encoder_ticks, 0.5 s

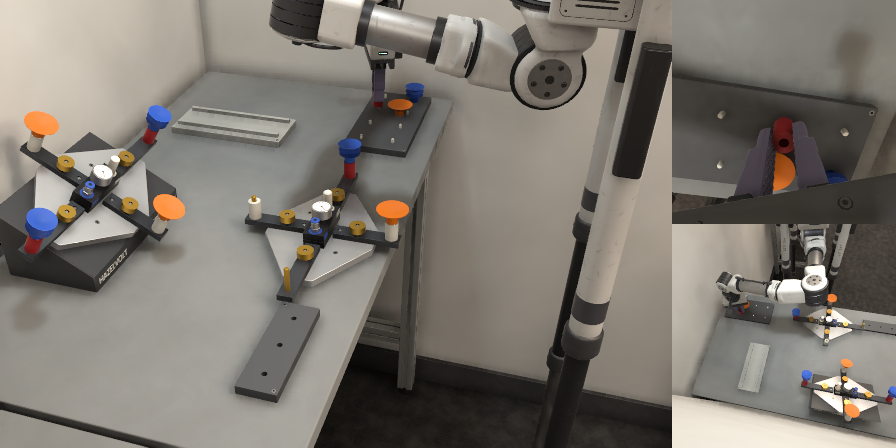R joints -14 102 97 115 -98 -79 58, 563 -305 914, 0 0 -100, 38 -93 0, 17. Torso joints 652. Base. Camera 214 1105 1573, 25 -79 -56, -96 -29 -1
1890,3206,3149,3362,933,1152,2706,17,652,0,0,2048

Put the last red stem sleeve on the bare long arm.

1748,3256,3040,3450,850,1100,2748,0,653,0,0,2048
